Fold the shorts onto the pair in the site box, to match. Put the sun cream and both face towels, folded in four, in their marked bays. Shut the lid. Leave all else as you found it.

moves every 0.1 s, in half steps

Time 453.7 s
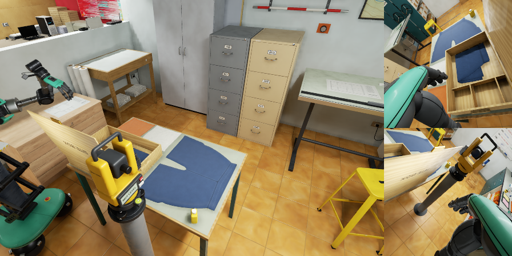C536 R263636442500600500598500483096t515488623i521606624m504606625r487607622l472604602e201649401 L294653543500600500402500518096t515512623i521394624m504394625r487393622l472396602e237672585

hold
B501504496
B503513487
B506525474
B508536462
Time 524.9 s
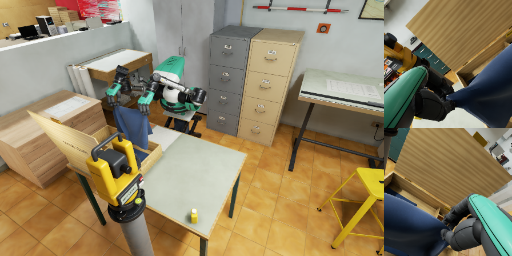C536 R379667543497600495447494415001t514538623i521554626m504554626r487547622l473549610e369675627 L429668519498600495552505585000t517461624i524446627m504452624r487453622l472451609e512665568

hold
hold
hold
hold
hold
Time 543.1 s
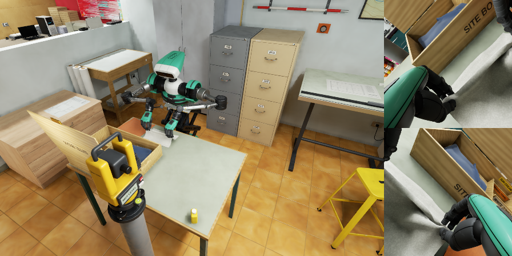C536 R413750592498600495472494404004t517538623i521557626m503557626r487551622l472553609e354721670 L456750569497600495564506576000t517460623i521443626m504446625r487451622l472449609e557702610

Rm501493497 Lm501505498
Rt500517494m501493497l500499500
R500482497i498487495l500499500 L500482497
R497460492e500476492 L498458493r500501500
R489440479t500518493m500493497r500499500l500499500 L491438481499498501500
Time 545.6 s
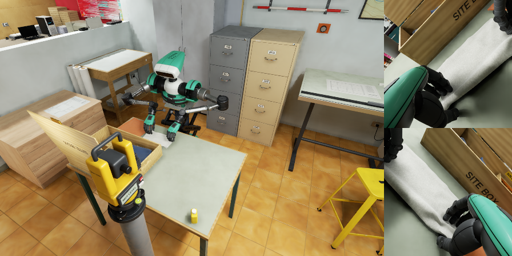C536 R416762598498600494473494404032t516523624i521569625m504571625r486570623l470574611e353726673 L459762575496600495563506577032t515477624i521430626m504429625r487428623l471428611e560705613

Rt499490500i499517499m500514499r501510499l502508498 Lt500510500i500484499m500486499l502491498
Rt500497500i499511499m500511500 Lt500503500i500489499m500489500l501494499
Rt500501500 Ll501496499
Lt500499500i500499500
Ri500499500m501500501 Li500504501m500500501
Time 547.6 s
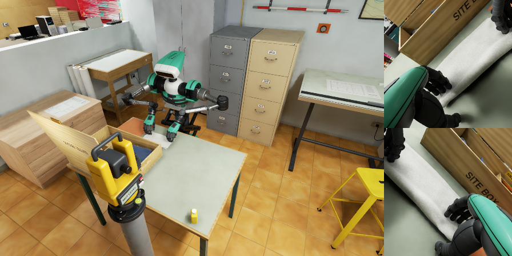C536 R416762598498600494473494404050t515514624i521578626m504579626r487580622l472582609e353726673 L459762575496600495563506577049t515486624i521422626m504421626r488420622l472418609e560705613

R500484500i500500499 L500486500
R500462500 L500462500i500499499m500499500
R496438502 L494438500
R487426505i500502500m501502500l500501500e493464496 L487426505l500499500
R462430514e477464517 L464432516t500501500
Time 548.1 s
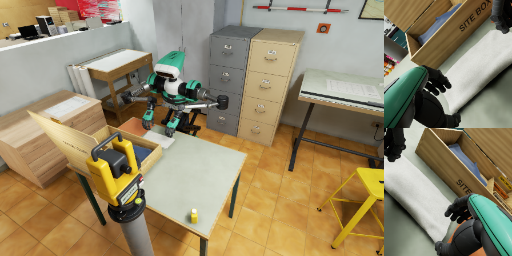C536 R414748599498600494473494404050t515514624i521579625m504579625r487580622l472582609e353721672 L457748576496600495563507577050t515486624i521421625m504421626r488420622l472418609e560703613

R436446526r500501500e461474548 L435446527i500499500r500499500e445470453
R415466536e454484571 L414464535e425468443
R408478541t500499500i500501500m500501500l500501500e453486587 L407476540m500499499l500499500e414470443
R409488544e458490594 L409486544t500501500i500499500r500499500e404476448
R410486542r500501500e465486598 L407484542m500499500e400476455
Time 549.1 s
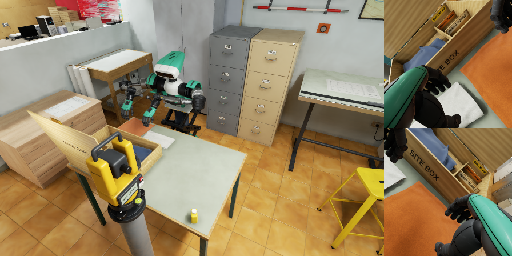C536 R367737619498600494473494404054t515513624i521581625m504582625r487582622l472584609e336711717 L410738596497600495563506577054t515487624i521419625m504419625r488418622l472416609e513691592

R418482536 L420486538m500499500e410486504
R432492530 L433496531e427496506
R447490519 L449490521e447492508
R469496513 L471496514
R489500506501500501500
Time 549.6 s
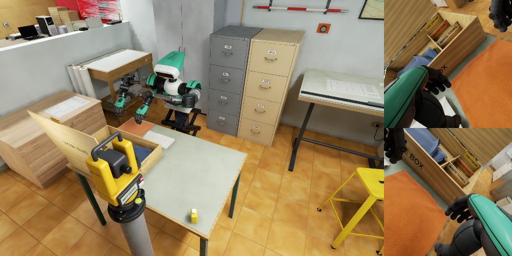C536 R354736625499600494473494404055t515512624i521582625m504582625r487582622l472584609e338708731 L397737602497600495564505577055t514488624i521418625m504418625r487417622l472416609e495689594

hold
hold
hold
hold
R500508500 L500508500
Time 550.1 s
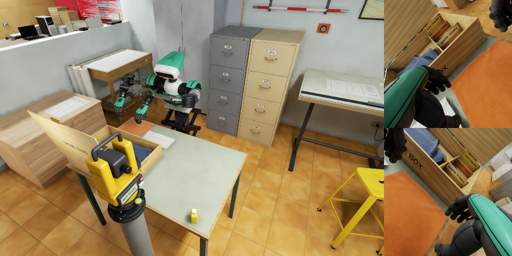C536 R353735625498600494473494404055t515512624i521582625m504582625r487582622l472584609e338708731 L396736602496600495564506577055t514488624i521418625m504418625r487417622l472416609e495688594

R500532500501502499500 L500530497501502499500
R500556500 L498556496
R500576500503504500500 L497576494503504497500
R500584500503504500500 L497584494503504497500
R500584500503504500500 L497584494503504500500
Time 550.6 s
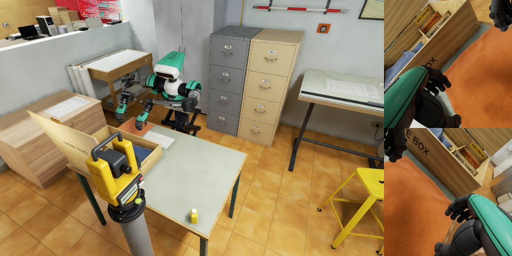C536 R353752625498600497470496405055t515512624i521582625m504582625r487582622l472584609e338710732 L396754601499600497566503575055t514488624i521418625m504418625r487417622l472416609e494696592

R500576500 L498578496
R501564499 L500566497
R499548499 L500548500500500500500
R499530499 L503538500
Rt501500501m500501500 L503530497t502500501
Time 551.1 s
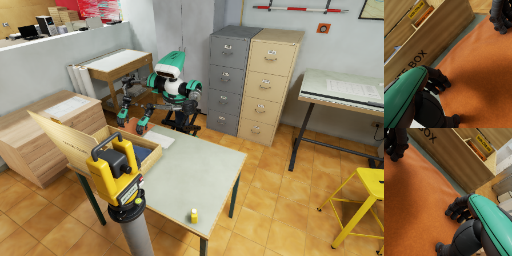C536 R353762625498600497470496405054t514512623i521582625m504582625r487582622l472584609e338713732 L395762601498600498566503575055t513487623i521418625m504417625r487417622l472416609e493703592

R496520499 L501522496t503501501
R496516499 L500518497i499500501
R497514500 L501514499i499500501
R497512500t502504501i500496501m500497501r500496500l500495500 L501512499t502496501i499504500m500503500r500504500l500504500
R497510500i500495500m500496500r500495500 L501510499t501496501m500505501r500505500l500505500
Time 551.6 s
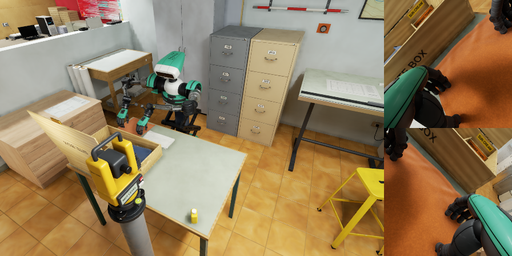C536 R353762625498600498470497405054t514512624i521582625m504582625r487581622l472583609e338713731 L396762601498600498566502575054t514487624i521418626m504418625r487418622l472417609e493703592

R497508500t501508500i500491500m500492500r500495500l500494500 Lt501492501i500508500m500508501r500508500l500505500
Rt501510500i500495500m500495500r500494500l500494500 L500510497t501495500i500505500m500505500r500505500l500505500
R497508500t501512500i500493500m500493500r500491500l500494500 L500508497t501492500i500508500m500507500r500508500l500508500
Rt501499500i500495500m500490500r500494500l500494500 Lt501500500m500506500r500505500l500510500
Ri500491500m500492500r500492500l500492500 Li500509500m500509500r500508500
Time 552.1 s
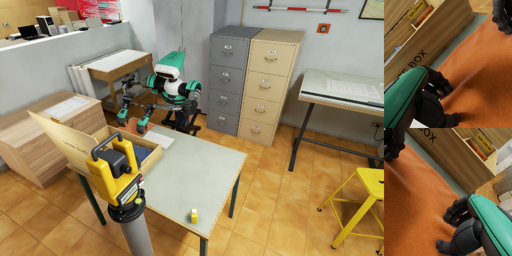C536 R353762625498600497470497405038t514517625i521571625m504569625r487570622l472572609e338713732 L396762601498600498566503575041t514485625i521429625m504429626r488429622l472429609e493703592

Ri500488500m500490500r500494500l500489500 Li500512500m500512500r500511500l500505500
Rt501507499i500498499m500500499l501496500 Lt501492499i500502499m500501499r500504500
Rt502517498i499496498m500499499r500497499l501498500 L501510499t502482498i500505498m500501499r500503500l500503500
Rt503525495i499493497m500498498r500497500l500499500 Lt502473495i500507497m500502498r500501500l501504500
R497510500t502522495m500496499 Li500509498
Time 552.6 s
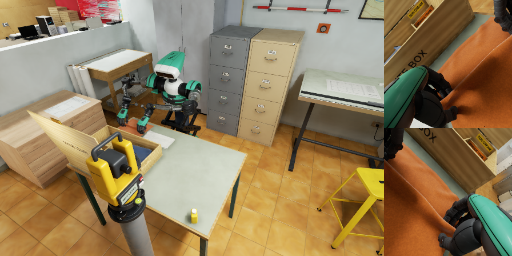C536 R353762625498600497470497405021t515529623i521563624m504565624r487564622l473565609e338713732 L396762601498600498566503575022t515473623i521437624m504435624r487436622l472434609e493703592

Rt501514496i500493498m500495499r500497500l500497500 Lt502485496i500508498m500505499r500503500l500504500
Rt500507499i500495499m500496500r500497500l500497500 Lt501493499i499506499m500505500r500504500l500504500
R500506503i500495499m500497500r500497500l500497500 L503508500t501495499i499506499r500504500l500504500
R500508503t500504499i500494499m500497500r500497500l500497500 Lt501495499i499506499m500504500r500504500l500503500
R499510501t500506499i500493499m500496500r500496500l500497500 L503510500t501493498i500508498m500504499r500504500l500504500
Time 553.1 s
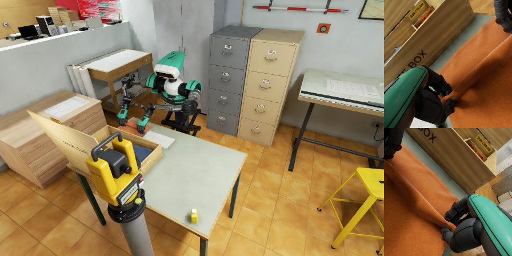C536 R353763625498600496470496405003t516541620i521558623m505559623r487559622l472560609e338713732 L395763600497600497566504575003t516460621i521442624m504442624r488443622l472440609e493703592

Rl500497500 Lm500504499
Ri499493498m500496499r500497500 Lt501492498i500508498m500504500r500503500l500503500
Rt501508497i499492498m500495499r500497500l500497500 L503512500i499509498m500504500l500502500
Lt501491497m500505499r500502500l500502500
Lt501490497i499510497m500505499r500503500l500502500
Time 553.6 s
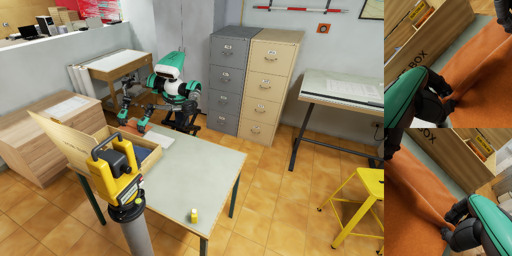C536 R353762624498600496470495405002t516540621i520557624m505557624r487554622l472556609e338713732 L395762600497600497566504575002t516461622i521443625m504444624r487446622l472445609e493703592

Rt501509497i500491497m500496499r500499500l501498500 Li500510497m500505499l500502500
Rt501510497m500495499r500498500 L504512501t501489496i500511497l500502500
Ri500491497 Lt501488496m500506499r500502500l500502500
Ri500490497l500499500 Li499511496m500506498
Rt501511496m500495498l500499500 Lt501487495i499512496r500502500l500502500
Rr500499500 Lt501486495m500506498
R499512504i499490497m500495498l500499500
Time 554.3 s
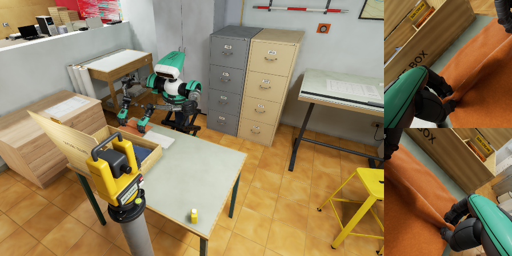C536 R353762624498600496470495405001t517540622i521557625m504556624r487552622l473554609e338713732 L395762600497600497566504575001t516461622i521444625m504445625r487450622l472449609e494703592

R499506504 L501508501r500501500
R500490503 L501490501t501485495i499512496m501506498l501501500
R499470501t501512495i500489496m500495498r500499500l500499500 L501470501500500497500r500501500
R499452501499500501500t501513495 L503450500497500500500i498513495m501506497r500502499l500502500e503470503
R500444500 L501444501t501484494m500507497e504466504
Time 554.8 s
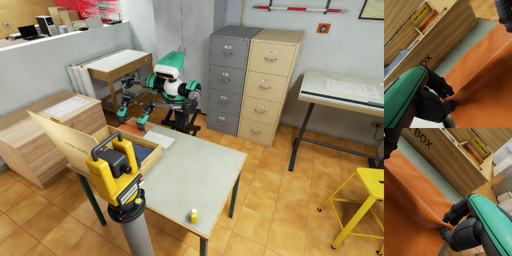C536 R353755625497600496470495405001t517540622i522556625m504554624r487551622l472553609e338712732 L395755600497600496566504575001t516461623i521445626m504446626r487452622l472450609e494700592

R501450499497498500500l500499500 L501452501499498501500i498514495
R501466499m500495498r500499500 L501466501r500501500
R499484499 L500484500
L500494500499500499500t502483494m501507497
Ri498489496
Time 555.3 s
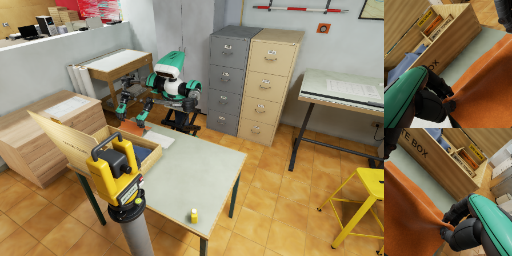C536 R353749624498600495470495405000t517540622i522556625m504554624r487550622l472552609e338710732 L395749600497600496566505575001t516462623i520445626m504447626r487453621l472451609e494696592

Li500514495
Lt502482493
Lm500508496
Rt501514495
R500498500 L500500500
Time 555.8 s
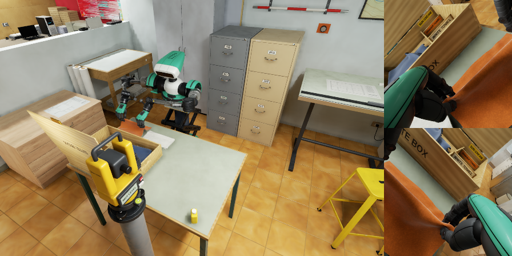C536 R353749624498600495470495405000t516540622i521556625m504554624r487550622l472552609e338710732 L395749600498600495566505575000t517462624i522446626m503448626r487453621l472451609e494696593

R497480497 L497482497i498514495m501507497
R494456492500498500500i500488496m501495499r500499500l500499500 L495458493500498500500
R488438475 L489440479
R478434459501496501500 L483434465500498500500t500481493i497514494
R468444441t500515494m500494497l500499500 L472444445500498500500t500480493e486478506
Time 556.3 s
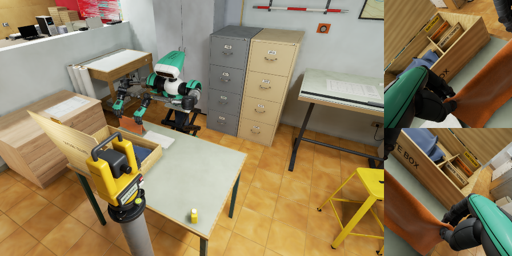C536 R349736618498600496473495404000t517539623i522556626m505553625r487549622l472551609e337710725 L392736595497600495565505576000t516462624i522446626m503449626r487453621l472451609e493692593

R458464427i498488495r500499500e495508422 L463462425e480486507
R460488428 L463488425i498515494e478500507
R466506442 L469506442
R488530481m500495498 L488532481i499516494m501508496
R509548519 L507552520
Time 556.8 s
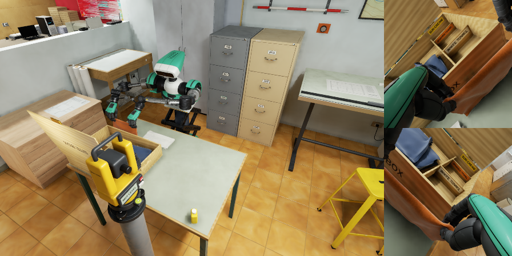C536 R343737605498600496473496404000t516539623i521556626m504553625r487548622l472550609e337712711 L386737582498600495564505576000t516462624i520445627m503448626r487453621l472451609e488692595

R523556546 L523558546
R531554558 L534556561e521516492
R535552562 L538554565t501480492e520512493
R538552562 L537554563e514516494
R535550562 L534552561e510518495
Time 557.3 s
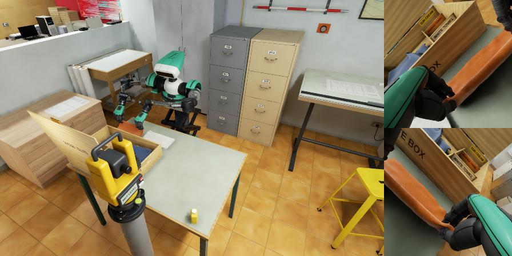C536 R350750619497600495473495404000t516539623i521556626m504553625r487548622l472550609e337712727 L393750596497600495564506576000t516462624i521445627m503448626r487453621l472451609e493697593

R532550559 L531550558e506520497
R525542547 L523542546e501516499
R517540532 L518538530
R508526515t500509497i500494498m500500499r500506501l499505501 L508524515t500488495i499509496m501502498r499494501l499495501
R503510506t499492501i501509500m500514501r500515501l497514502 Lt499506499i500492500m500487500r499485502l497485502
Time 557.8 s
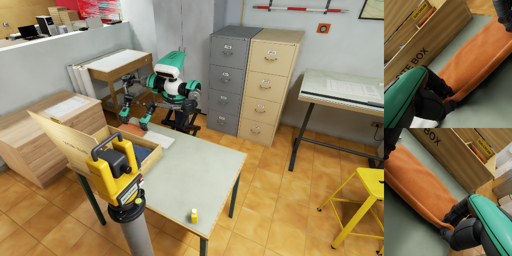C536 R356761629497600495473495404001t516539623i521556626m504554625r487551622l472553610e340709737 L399761607497600495564506576001t516462624i521445627m504447626r487450622l471448610e493701592

Rt499478502i500519500m500520500r500526501l499527501 Lt499521500i500481500m501478500r498471501l499473501
Rt499474502i500521500m501524500r500526500 L501502501t499525501i500478499m500474500r500477500l502473499
Ri500521499m501520499r501516499 Lt499520501i500477498m501478499r502487499
Rt499492500i500515499r500508498l502508498 Lt499509500i500484497m500485498r502492499
Ri500506499m500503500r500503499 Lt500502500i500489498m501491499
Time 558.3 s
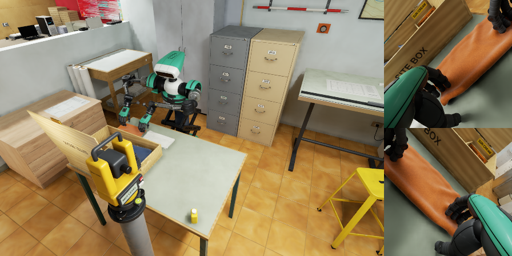C536 R356761630497600496473495404052t515514625i521582625m504581624r488578622l471578610e340709737 L399761607498600495564505576053t515486624i521418625m504418625r488425622l472419610e493701592

Ri500498501m500498501 Li500499500m500495499
R500500500i500495501 Li500505501m500503501
Lm500506501
Li500504501m500506501
hold
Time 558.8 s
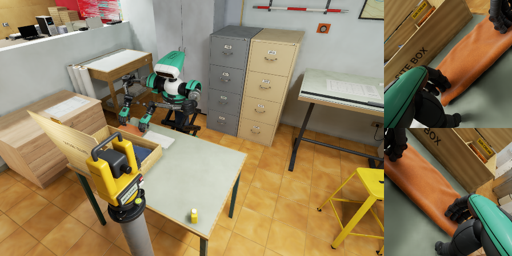C536 R356761630497600496473495404051t515514625i521580626m504580625r487580622l472582609e340709737 L399761607498600495564505576051t515486625i521420625m504420625r488421622l473419609e493701592

hold
Li500501500m499501501
Rm499500500
L500500500i500501500
Ri500499499 Lm500501500
Li500501500
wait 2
R500476500m501499500 L500474500
R500450500i500500501 L500446500
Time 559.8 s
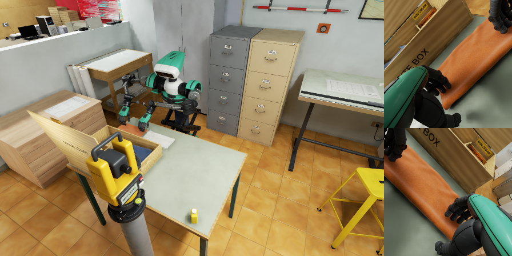C536 R356758629497600496472495404050t515514625i521579625m504579625r487580622l472582609e340709737 L399758607497600495564505576050t515486625i521421625m504421626r488421622l473419609e493701592

R504428501499496499500 L507424495m500500499e516464501
R509424502500490500500t500501500r500499500 L519420491t500499500e528460499
R523440499500482500500i500499500 L546428480500504500500e558468496
R535466494500474500500l500499500 L572448468501506499500r500501500l500501500e589484495
R541480491500468500500t501505499i500497499m500498499r500499500 L590460460503506500500i500501500e613492500
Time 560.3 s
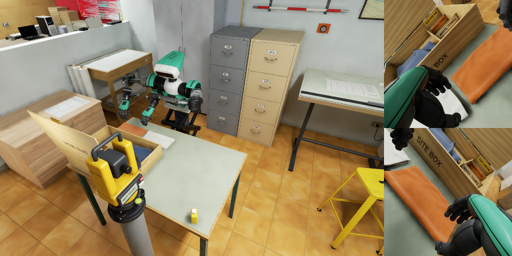C536 R361744629498600495488495401049t515515625i521578626m504579625r487579622l472581609e339707737 L410740602497600495566505575049t515485625i521421625m504421625r488421622l473419609e506693592

R545490492501464499500t500502500i500498500m500498500r500498500l500498500 L600470459500506500500i500501500e622500509
R544496494501464499500t500504500i500497500 L601476457500508500500t500495500i500502500e625506520
R542500492500466497500t500499500i500499500l500498500 L598480454501508499500t500499500i500501500m500501501r500501500l500501500e619512530
R543498491499466499500t500499500 L596476455501508499500t500496500i500502500e612510540
R545500492500464500500t500501500r500499500 L594476456501506499500t500501500i500501500m500502500e604512546
